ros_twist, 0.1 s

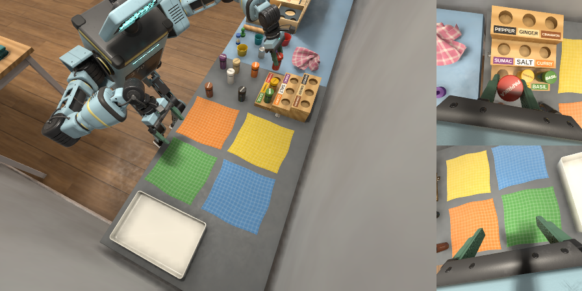R 568 -217 203, 48 13 -87, 26 -97 0, 110. L 681 399 166, 42 4 -91, 9 -100 0, 41. Base. Camera 1007 -425 927, -31 32 -89, 78 63 -4

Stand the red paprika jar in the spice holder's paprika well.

right_twist: {linear: {x: 0.000, y: 0.000, z: 0.000}, angular: {x: 0.00, y: 0.00, z: 0.00}}
right_gripper: {position: 0.110}
left_twist: {linear: {x: 0.047, y: 0.043, z: -0.118}, angular: {x: 0.00, y: 0.00, z: 0.00}}
left_gripper: {position: 0.031}
cmd_vel: {linear: {x: 0.000, y: 0.000}, angular: {z: 0.00}}
